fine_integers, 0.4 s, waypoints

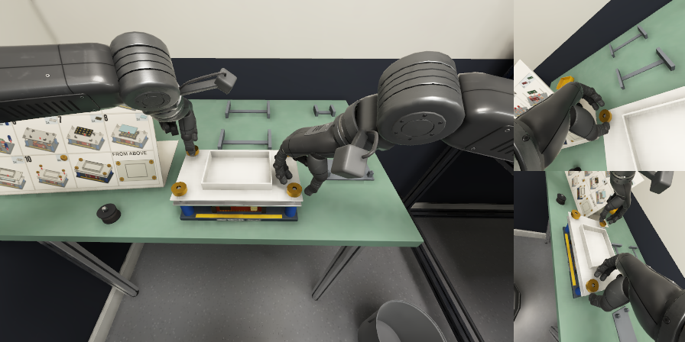R 442 -72 117, 0 -1 -100, 64 77 0, 35, tips 15 22 125, 23 71 126, 6 72 125, -10 40 66, -21 39 60. L 557 156 117, 0 0 -100, -97 -25 0, 34, tips 15 -22 124, 23 -71 125, 6 -71 126, -10 -41 66, -21 -39 59. Base. Head 1 35. Camera 180 1 421, 69 1 -72, 1 -100 0
44209,-7156,11704,10664,29511,-69,3458,1513,2198,12458,2332,7149,12559,580,7163,12536,-950,4041,6594,-2100,3871,5993,55744,15585,11748,-24783,19239,-12,3366,1531,-2239,12431,2334,-7093,12510,591,-7117,12551,-968,-4054,6588,-2130,-3882,5944,0,0,0,127,6086

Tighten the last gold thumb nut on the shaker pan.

44177,-7140,11627,10663,29509,-72,3412,1531,2200,12456,2327,7141,12561,581,7171,12533,-954,4051,6543,-2078,3864,5996,55717,15693,11591,-24837,19181,14,3355,1605,-2240,12423,2332,-7098,12508,628,-7063,12492,-971,-4060,6522,-2107,-3887,5882,-19,3,0,124,6086
